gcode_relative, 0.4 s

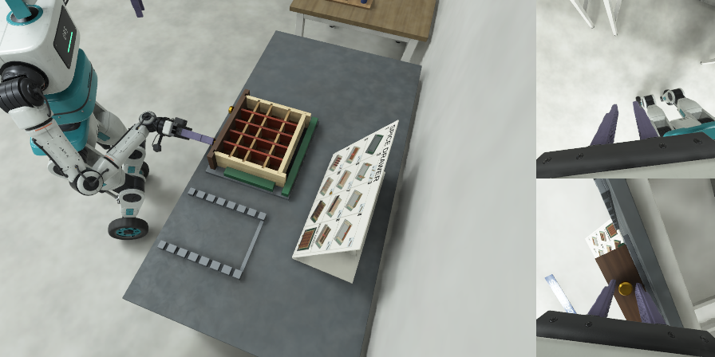R 553 -286 51, 86 -50 0, 27 47 -84, 45. L 331 301 196, 0 0 -100, -9 -100 0, 34. Base. Camera 624 -1028 1021, 9 50 -86, 99 -17 0

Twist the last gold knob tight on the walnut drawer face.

T1 G91 G1 X0.0 Y0.0 Z0.0 A-21.2 B12.1 C-2.3 S45.0
